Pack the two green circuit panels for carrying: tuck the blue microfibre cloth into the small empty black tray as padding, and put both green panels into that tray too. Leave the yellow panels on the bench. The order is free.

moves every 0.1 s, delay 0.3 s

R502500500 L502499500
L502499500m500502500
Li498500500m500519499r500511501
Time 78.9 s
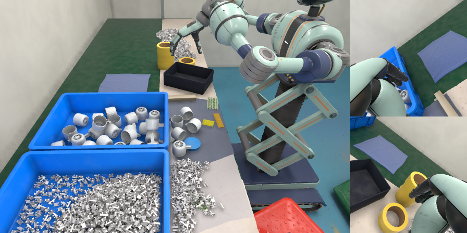C538 R545605580500600501400500497096t515488623i521606624m504606625r487607622e608603639 L510596484499600499600501503096t515512623i521394624m504394625r487393622e568576414

Li496500500m500544485r500542494
Li495500500m501556462r502564467
Lm502543456r503553448
Li498500500m502519468r503525455
Lr501503475
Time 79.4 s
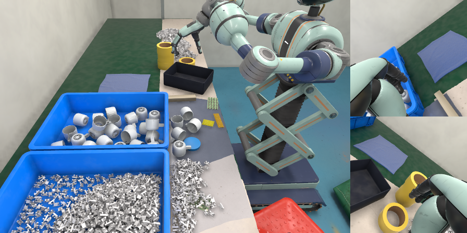C538 R546605580500600501400500497096t515488623i521606624m504606625r487607622e608603639 L510596484499600499600501503087t515512623i518395624m504426618r487421621e568576414

Lm501501494r500500491
Li499500500m500500495r500500496
R489500493502497501500t500503501i500497501m500496500r500496500e481503491 L503502487500497500500t500497501i500504501
R470501483505493503500t500507501i500493501m500493500r500493500e463504480 L505507466500492500500t500493501i500507501
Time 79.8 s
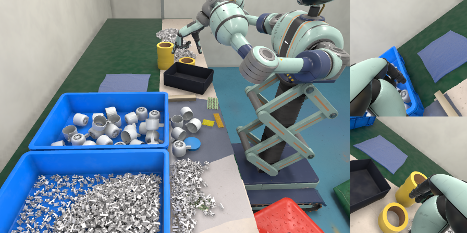C538 R546605580500600501400500497096t515488623i521606624m504606625r487607622e608603639 L510596484499600499600501503072t515512623i516395624m506456579r490460569e568576414

R456501474508490504500t500510501i500490501m500490500r500490500e449508469 L505511449500488500500t500490501i500510501
R452501471508489505500t500511500i500489500m500489500r500490500 L505512444500487500500t500489500i500510500
R452503472508489505500t500511500i500490500m500489500r500489500 L506513445500487500500t500490499i500510496
R454503473508489505500t500507501i500497500m500498500r500494500 L508511447500487500500t500492497i500506497
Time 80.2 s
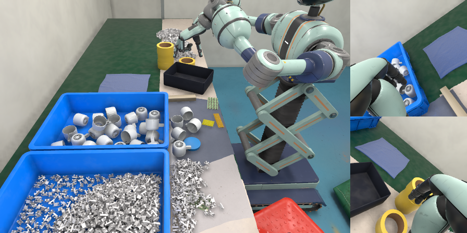C538 R540605577498600504400498493096t515491624i521602625m504603625r488603622e602603636 L511597479499600499600501508067t515509624i515399625m506456575r490460567e569577409

R454502473508489505500t501523499i500488500m500493499r500496500 L507511447500487500500t500495496i500504495
R453502472509489505500t500501500i500498500m500498500r500499500 L506511446500488500500t500494498i500503500
R452503472509488506500t500509499i500494500m500496500r500499500 L506512446500488499500t500487502i500513500m500500498r500500498e522508475
R452503473509487506500t499491500i500503500r500498500 L507511446500487499500t500500499i500500499m500501500r500500499
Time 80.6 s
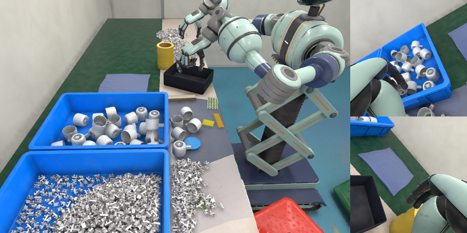C538 R517607564490598516403494475071t515505625i521590626m504592625r488590622e585605623 L514603453499600499596501529046t516495623i515412622m506456574r490460566e578582394

R454506474509487506500t500494500i500503500m500500501r500499500 L507510447500487500500t499503497m500500501
R455510474510486506500m500501500 L507511447500487500500t498506496m500500501r500500501
R455515474509488506500 L506512446500487500500t500503498
R456520476507490505500 L506511446500487500500t500501499
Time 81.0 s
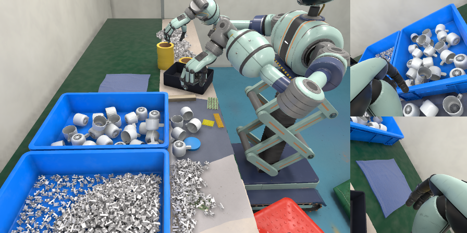C538 R496608553481594526410493458061t515511625i521585626m504588625r488589622e573604610 L516608430499600500589501546036t516488622i515419621m506457574r490460565e589585382

R459526477505493504500 L506511447500488500500e519504488
R461531479503494503500 L506511447500488500500
R464535480503495503500 L506511449500487500500
R467539482503495503500 L506511452500485500500
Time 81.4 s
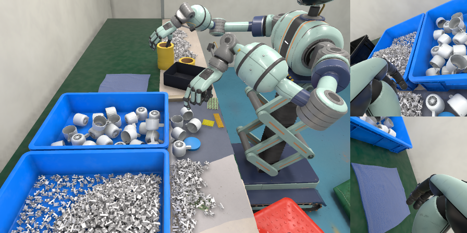C538 R477615543470589534418494443068t515506625i521588626m504589625r488588622e565604597 L519613407500600500579500562043t515493619i515414620m506456574r490460566e601589373

R469543483503495503500 L505512455500485500500
R471544484503494503500 L505514457500486500500
R475541485503494503500 L505518460500490500500
R479535487503495503500 L505521464499493500500
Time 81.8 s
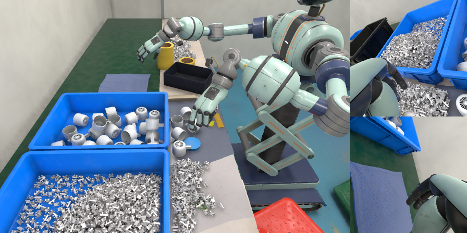C538 R461629534465587536422495437068t515506625i521588626m504589625r488588622e561607583 L521618386500600500565500576043t515493618i515414620m506456574r490460566e611590368

R482531489503496502500 L505524467499495500500
R490521493 L504529469500495500500
L504536467500495501500
L505542466500494501500e497508501
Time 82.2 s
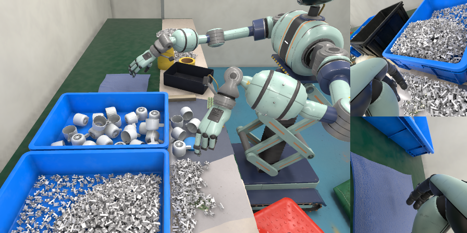C538 R450645528460584538427496431068t515506625i521588626m504589625r488588622e559610569 L523626370500600500554500584043t515493618i515414620m506456574r490460566e616592365

L505542467500493500500
L504528478500494500500
L502513491
hold
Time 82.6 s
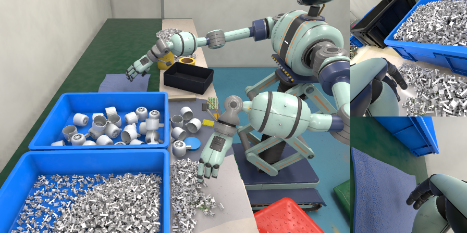C538 R447649527459583538428496431068t515506625i521588626m504589625r488588622e559610562 L524642356500600500547500588043t515493618i515414620m506456574r490460566e621595364

hold
hold
hold
hold
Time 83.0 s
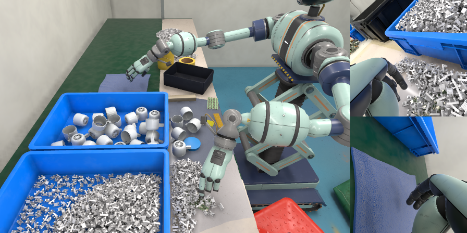C538 R447650527459583538428496431068t515506625i521588626m504589625r488588622e559610562 L524648352500600500544500590043t515493618i515414620m506456574r490460566e621596364

R506498501 L502498501
hold
hold
hold
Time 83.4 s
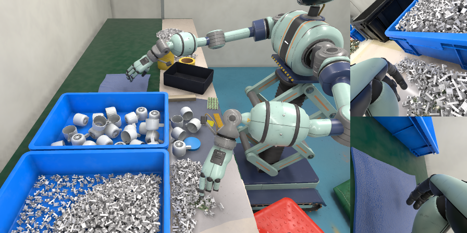C538 R447650527459583538428496431068t515506625i521588626m504589625r488588622e559610563 L524647352500600500544500590043t515493618i515414620m506456574r490460566e621596364

R505513500
R505525501
R505528501
R505518501
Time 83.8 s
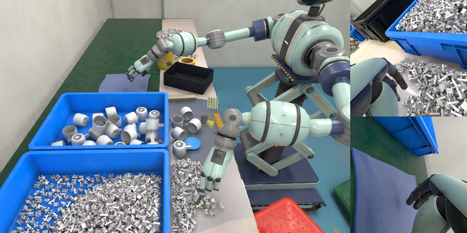C538 R447650527459583538428496431068t515506625i521588626m504589625r488588622e559610563 L525647352500600500544500590043t515493618i515414620m506456574r490460566e621596364

R506509500
hold
hold
hold
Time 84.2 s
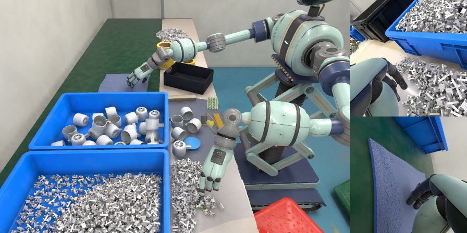C538 R447660527459583538428496431068t515506625i521588626m504589625r488588622e559614560 L524647352500600500544500590043t515493618i515414620m506456574r490460566e621596364

R507501501
R507504501
hold
hold
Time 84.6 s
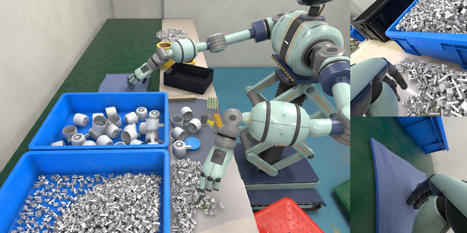C538 R447661527459583538428496431068t515506625i521588626m504589625r488588622e560614560 L525647352500600500544500590043t515493618i515414620m506456574r490460566e621596364

hold
Rt502501500i501499500m500498500r500498500
Rt502505500i501496500m500495500r500495500
R506501502
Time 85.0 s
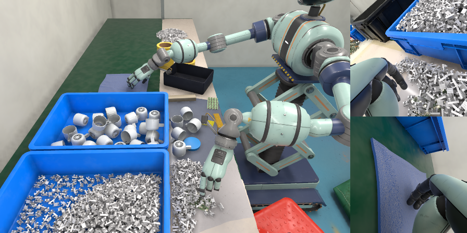C538 R447661527459583538428496431068t513505624i520588626m504589625r488588622e560614559 L525647352500600500544500590043t515493618i515414620m506456574r490460566e621596364

Rt502505500i501495500m500495500r500495500
Rt502505500i501495500m500495500r500495500
Rt502505500i501495500m500495500r500495500
Rt501505500i501495500m500495500r500495500
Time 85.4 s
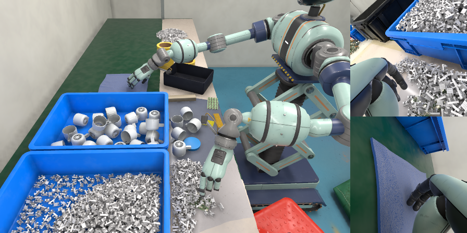C538 R447661527459583538428496430062t513508624i520587625m504584625r488584622e560614559 L525647352500600500544500590043t515493618i515414620m506456574r490460566e621596364

Rt501505500i501495500m500495500r500495500
Rt501504500i501495500m500495500r500495500
Rt501504500i501495500m500495500r500495500
Rt501504500i501495500m500495500r500495500
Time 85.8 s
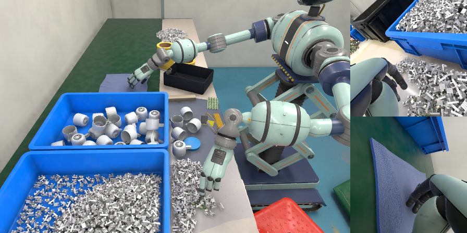C538 R447661527459583538428496430053t514512624i520583625m504578625r488578622e560614559 L525647352500600500544500590043t515493618i515414620m506456574r490460566e621596364

Rt501504500i500495500m500495500r500495500
Rt501504500i500495500m500495500r500495500
Rt501504500m500495500r500495500
Rt501504500i501495500m500495500r500495500
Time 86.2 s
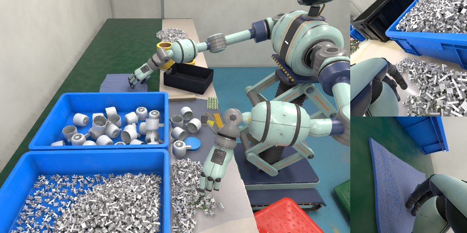C538 R447661527458583537428496430045t514516624i521580625m504572625r488572622e560614559 L525647352500600500544500590043t515493618i515414620m506456574r490460566e621596364

Rt501504500m500495500r500495500
Rt501504500i501495500m500495500r500495500
Rt501504500i501495500m500495500r500495500
Rt501504500m500495500r500495500
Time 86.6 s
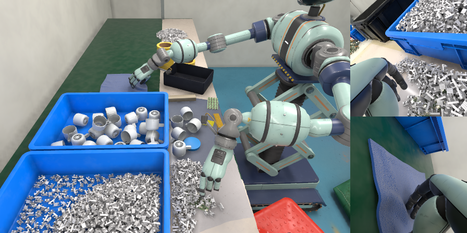C538 R447661527458583537428495430036t514520624i520577625m504566625r488566622e560614559 L525647352500600500544500590043t515493618i515414620m506456574r490460566e621596364

R507501503t501504500i501495500m500495500r500495500
Rt501504500i501495500m500495500r500495500
Rt501504500m500495500r500495500
Rt500504500i500495500m500495500r500495500
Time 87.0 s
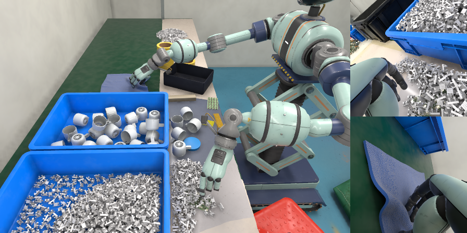C538 R447661527458583537428495430028t514524624i520574625m504560625r488560622e560614559 L525647352500600500544500590043t515493618i515414620m506456574r490460566e621596364

R507499502t500504500i500495500m500495500r500495500
R508486502t500505500i500495500m500495500r500494500
R508470502t500505500i501494500m500495500r500494500
R507453502t500505500i500495500m500494500e494478500
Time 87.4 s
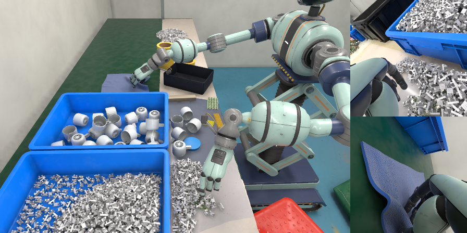C538 R447661527458583537428495430018t515528624i520570625m504554626r488554622e560614559 L525647352500600500544500590043t515493618i515414620m506456574r490460566e621596364

R508444502499499499500t500505500i500495500e494472500
R509439502t500506500i500494500e494470500
R510441501499499498500t500507500i500494500
R512442502499499498500t500508499i500494500
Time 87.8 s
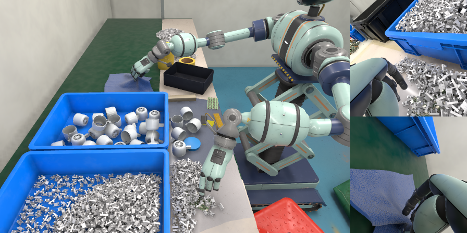C538 R448648527459583538428496430009t515533625i521563626m504549627r488547622e559611564 L524647353500600500544500590043t515493618i515414620m506456574r490460566e621596364

R515442502499499498500t500506499i500494500m500497498
R519443503498499498500t500504499i500494500 L502499500
R523444504498499497500i500493499
R527446504497499496500i500492498
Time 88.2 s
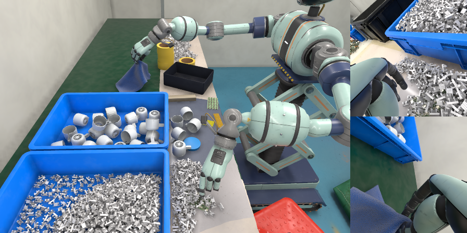C538 R451624528460585535429496429003t515535626i521557626m504550628r488547622e557600568 L524647352500600500544500590043t515493618i515414620m506456574r490460566e621596364

R531450505497499496500t501514496m501494497
R536456505498499496500t503530488i498485493m501489494
R541463506498498496500t506544477i497477488m502485491e504487515
R545472507497498496500t507547472i498474485m503484490
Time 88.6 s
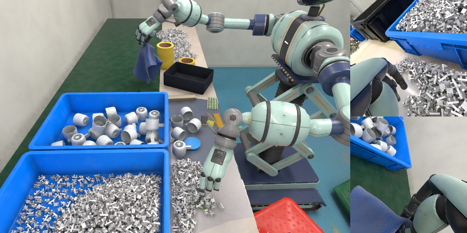C538 R460601529463587532430497428002t515534626i521552626m503550627r488547622e557591573 L525647352500600500544500590043t515493618i515414620m506456574r490460566e621596364

R548480508497498496500t508546473i500474486
R549490507497499495500
R549496507497499495500
R548500507497498495500t507546473i498473486
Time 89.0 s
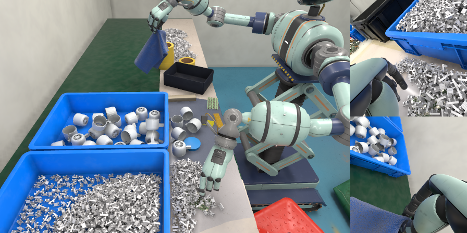C538 R477587532466590528432497427000t514537625i521552626m503549627r488547622e559586583 L525647352500600500544500590043t515493618i515414620m506456574r490460566e621596364

R549501507497498495500
R548501507497499495500
R545502506498499495500
R529501504e505503510
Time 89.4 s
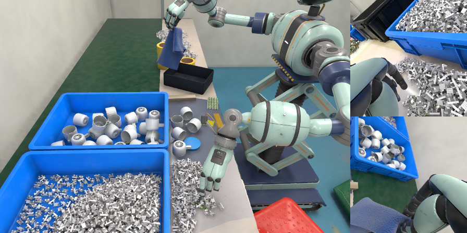C538 R497586535471593523434498425000t514538625i521552626m503549627r488547622e563589594 L525647352500600500544500590043t515493618i515414620m506456574r490460566e621596364

R512501501e501500502
R502500500i497472485e499502498
hold
Ri497472485
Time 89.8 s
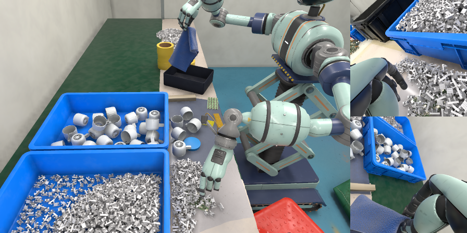C538 R511586537474594521435499424000t514538625i521552626m503549627r488547622e566592601 L525647352500600500544500590043t515493618i515414620m506456574r490460566e621596364

hold
hold
hold
hold
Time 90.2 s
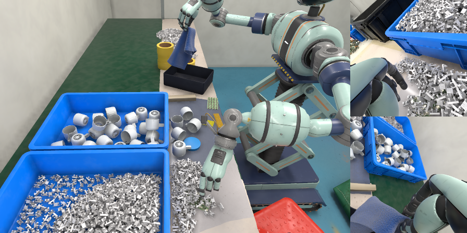C538 R511586537475595521435500424000t515538625i522552626m503549627r488547622e567591602 L525647352500600500544500590043t515493618i515414620m506456574r490460566e621596364

hold
hold
hold
hold
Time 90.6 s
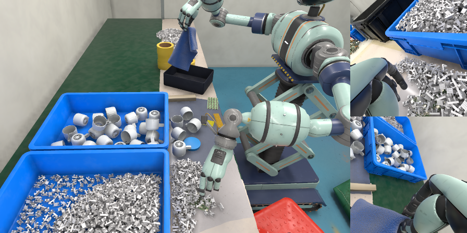C538 R511586537475595521435500424000t515538625i522552626m503549627r488547622e567592602 L525647352500600500544500590043t515493618i515414620m506456574r490460566e621596364

hold
hold
hold
hold
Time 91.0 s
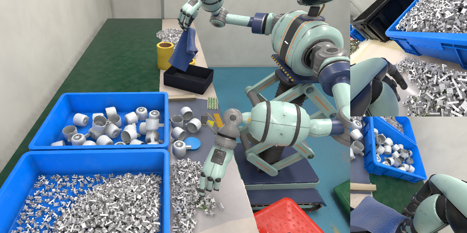C538 R511586537475595521435500424000t515538625i522552626m503549627r488547622e567592602 L525647352500600500544500590043t515493618i515414620m506456574r490460566e621596364

hold
hold
hold
hold
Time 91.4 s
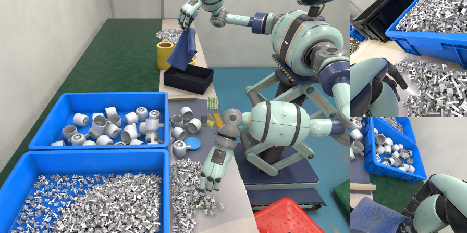C538 R511586537475595521435500424000t515538625i522552626m503549627r488547622e567592602 L525647352500600500544500590043t515493618i515414620m506456574r490460566e621596364

hold
hold
hold
hold
